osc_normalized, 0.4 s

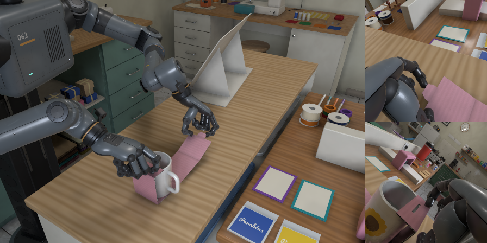R 562 -229 91, 34 -2 -94, 94 -2 34, 28, tips 17 16 108, 27 77 109, 6 44 75, -13 40 67. L 623 42 43, 6 -43 -90, -78 -59 23, 21, tips 17 -21 108, 26 -72 109, 6 -44 75, -13 -40 67. Camera 855 -725 616, -29 79 -54, 94 35 0

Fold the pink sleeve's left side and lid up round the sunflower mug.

[0.000, 0.000, 0.000, 0.000, 0.000, 0.000, 0.42, 0.000, 0.000, 0.000, 0.000, 0.000, 0.000, 0.000, 0.000, 0.000, 0.000, 0.000, 0.000, -0.001, -0.034, -0.135, 0.200, -0.319, -0.001, 0.56, 0.000, 0.000, 0.000, 0.000, 0.000, 0.000, 0.000, 0.000, 0.000, 0.000, 0.000, 0.000]
